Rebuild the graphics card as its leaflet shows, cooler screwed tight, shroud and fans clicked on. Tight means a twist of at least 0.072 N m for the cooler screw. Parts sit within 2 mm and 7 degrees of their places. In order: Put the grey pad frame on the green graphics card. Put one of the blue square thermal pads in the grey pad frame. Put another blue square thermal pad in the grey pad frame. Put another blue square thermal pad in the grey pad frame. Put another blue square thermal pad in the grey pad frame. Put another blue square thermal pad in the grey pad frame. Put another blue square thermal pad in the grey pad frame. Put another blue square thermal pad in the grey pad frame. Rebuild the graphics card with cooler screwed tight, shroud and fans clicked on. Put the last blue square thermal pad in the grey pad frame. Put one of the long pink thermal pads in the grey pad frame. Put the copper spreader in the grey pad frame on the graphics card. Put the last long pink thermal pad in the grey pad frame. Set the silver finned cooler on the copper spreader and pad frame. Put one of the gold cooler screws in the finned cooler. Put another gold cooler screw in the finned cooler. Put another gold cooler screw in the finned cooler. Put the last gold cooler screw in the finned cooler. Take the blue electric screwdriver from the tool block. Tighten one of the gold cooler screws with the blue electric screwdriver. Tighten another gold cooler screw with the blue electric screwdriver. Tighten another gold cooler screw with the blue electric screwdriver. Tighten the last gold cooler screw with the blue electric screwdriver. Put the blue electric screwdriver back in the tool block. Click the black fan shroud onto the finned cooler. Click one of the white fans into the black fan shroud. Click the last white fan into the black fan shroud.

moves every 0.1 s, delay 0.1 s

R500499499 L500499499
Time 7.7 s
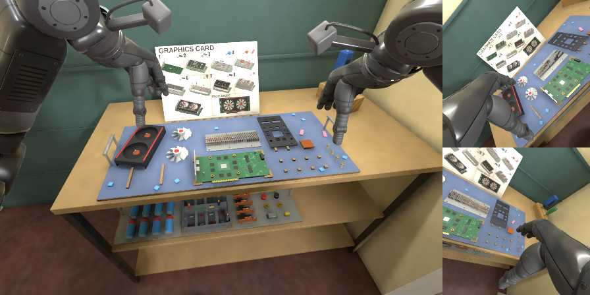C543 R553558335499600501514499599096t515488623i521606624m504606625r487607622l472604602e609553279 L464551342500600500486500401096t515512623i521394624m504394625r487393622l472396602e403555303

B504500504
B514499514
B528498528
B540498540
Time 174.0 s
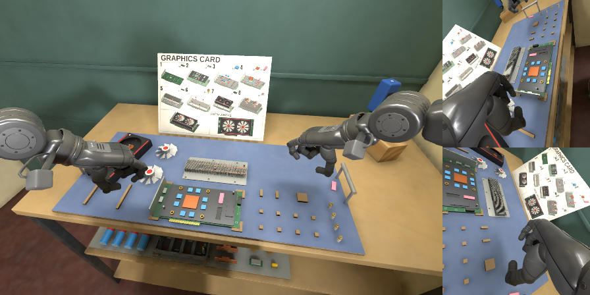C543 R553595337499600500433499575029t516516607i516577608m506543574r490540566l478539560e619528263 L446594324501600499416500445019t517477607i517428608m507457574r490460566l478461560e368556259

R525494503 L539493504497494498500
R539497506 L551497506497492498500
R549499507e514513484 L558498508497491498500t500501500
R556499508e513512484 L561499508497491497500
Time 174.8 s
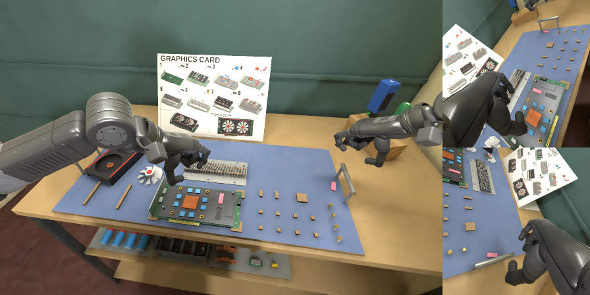C543 R590594343498600500434499575029t516516607i516577608m506543574r490540566l478539560e627538253 L487593330509599491430500429024t516481607i516425608m507457574r490460566l478461560e392566293

R551499507e501508502 L560498507497491496500
R537503505e499505503 L559499507497491496500
R524506504e498504505 L559499507498490496500
R511505502 L558498507498490496500
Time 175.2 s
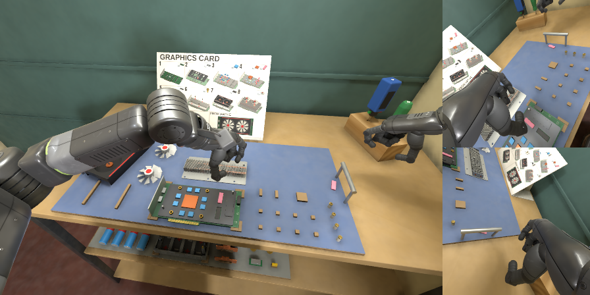C543 R606596346498600500434499575029t516516607i516577608m506543574r490540566l478539560e627541253 L511593333515598488439500420024t516481607i516425608m507457574r490460566l478461560e412568306

L558500506498491496500
R499499499 L558500507498491495500
L559499507498491495500
L558499508498491495500e556498506
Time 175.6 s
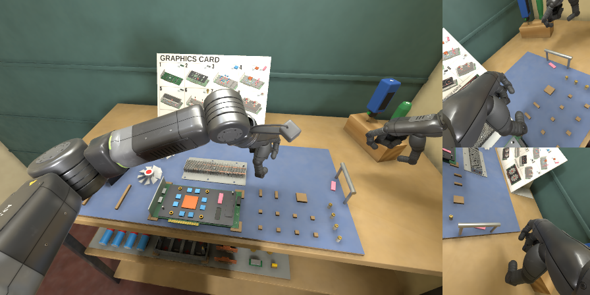C543 R607597346499600500433499575029t516516607i516577608m506543574r490540566l478539560e627541254 L534593336522597486450499414024t516481607i516425608m507457574r490460566l478461560e434569312

L558499507498491495500e556496503
L558502507499490495500
L557506506499491495500
L556513506499491495500e553497491
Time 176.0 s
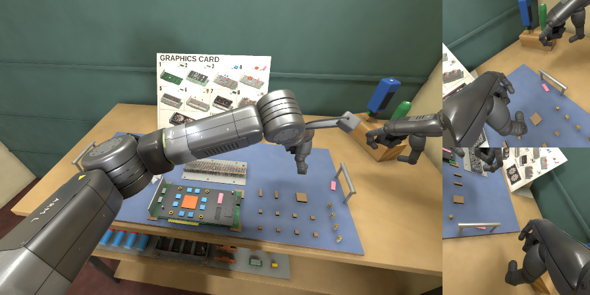C543 R607597346499600500433499575029t516516607i516577608m506543574r490540566l478539560e627541254 L558594339529595487461499408024t516481607i516425608m507457574r490460566l478461560e456568312

L553521506499491495500e548489490
L546532506499490495500e541487490
L536541505499491495500e535499488
L523544504500493495500e525512488
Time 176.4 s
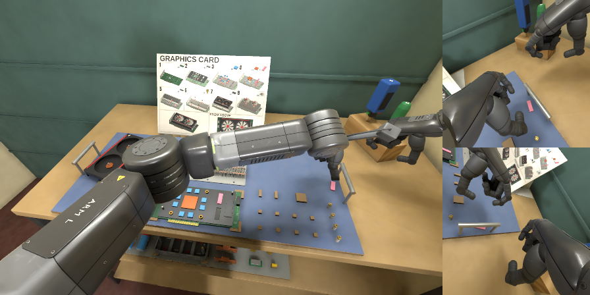C543 R607597346499600500434499575029t516516607i516577608m506543574r490540566l478539560e627541254 L579608342537592489474499404024t516481607i517425608m507457574r490460566l478461560e473565308

L512542502500495497500e516519489
L503533501
L500524500500499499500
L499512500
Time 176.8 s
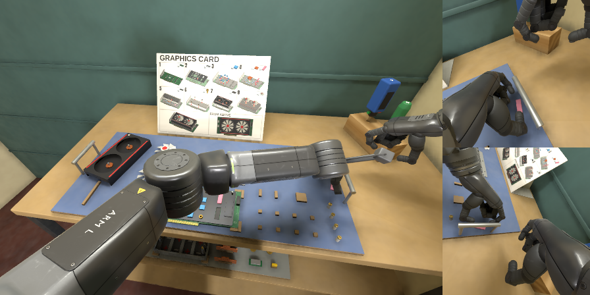C543 R607597346499600500433499575029t516516607i516577608m506543574r490540566l478539560e627541254 L581620342539591490477499403024t516481607i516425608m507457574r490460566l478461560e478571305

hold
hold
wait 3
R497498499 L498498499
hold
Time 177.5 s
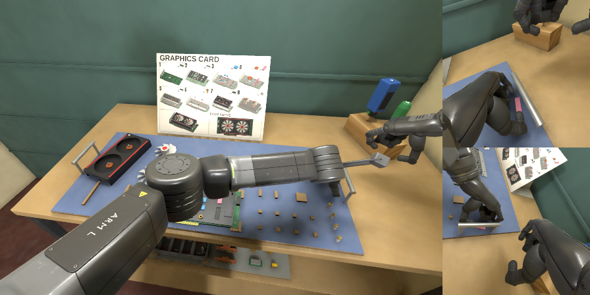C543 R606597346499600500434499575029t516516607i516577608m506543574r490540566l478539560e627541254 L581621343539591490477500403024t516481607i517425608m507457574r490460566l478461560e477572305

hold
hold
L499504500500502500500
L500510501500503500500
L500511501500503500500
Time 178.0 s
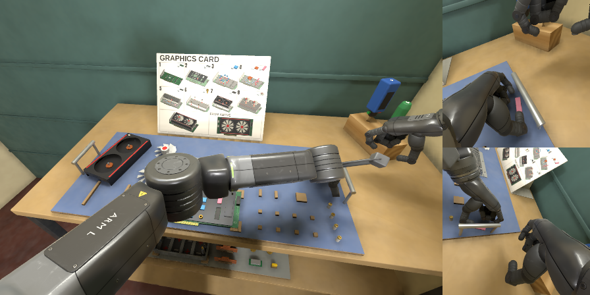C543 R606596346499600500434499575029t516516607i516577608m506543574r490540566l478539560e627541254 L581622343539591489475499403024t516481607i517425608m507457574r490460566l478461560e478573304

L500507500
L499504499
L499502499
L499501500
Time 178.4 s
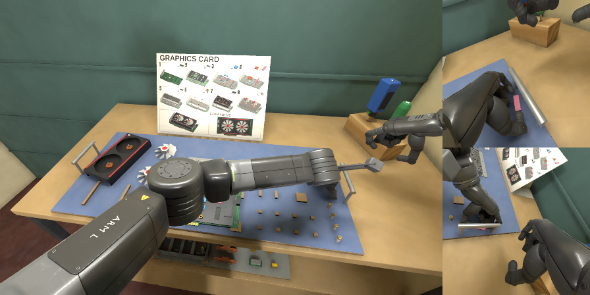C543 R606596346499600500434499575029t516516607i516577608m506543574r490540566l478539560e627541254 L581625343539591489473500404024t517481606i517426608m507457574r490460566l478461560e478574304

Lt500498500i500503500
Lt500495500i500505500
hold
Li500505500
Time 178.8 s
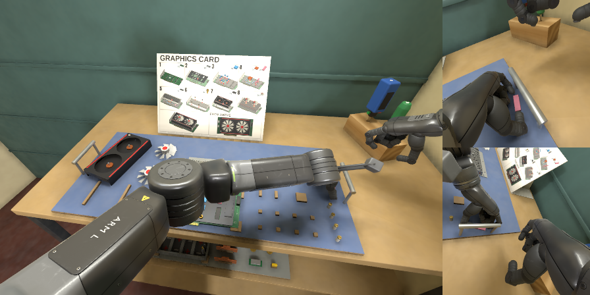C543 R606596346499600500434499575029t516516607i516577608m506543574r490540566l478539560e627541254 L581625343539591489473499404022t517480606i517429607m507457574r490460566l478461560e478574304

L499500500i501505500
Li501505500
Lt499500500i500501500
Lt500497499i500502499m500500499r500500499l501500499
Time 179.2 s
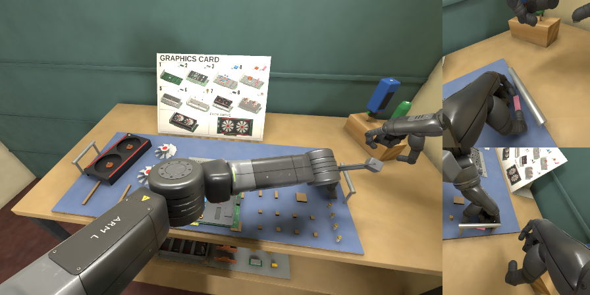C543 R606596346499600500434499575029t516516607i516577608m506543574r490540566l478539560e627541254 L582625343539591489473499404018t517479607i517433608m507457574r490460566l478461560e478574304

Lt500496499i500503498m500500497r500500497l501500497
hold
Lt500495499i501505498m500500497r500500497l501500497
Li501507498m500500497r500500497l501500497
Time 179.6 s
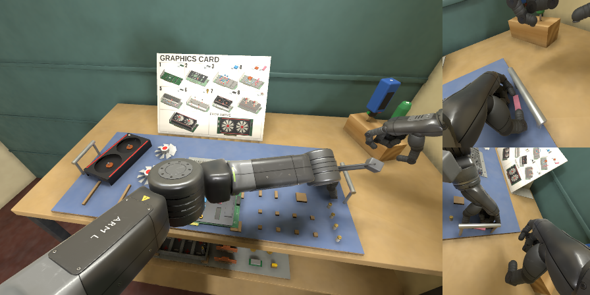C543 R606596346499600500434499575029t516516607i516577608m506543574r490540566l478539560e627541254 L582625343539591489473499404017t518477607i517432608m507457570r490460562l479461556e478574304

L499499500t499495498m500500497
L499498500m500500497r500500497l500500498
L499496500m500500497r500499497l500500498
L499493500t499496498i501506498m500500497
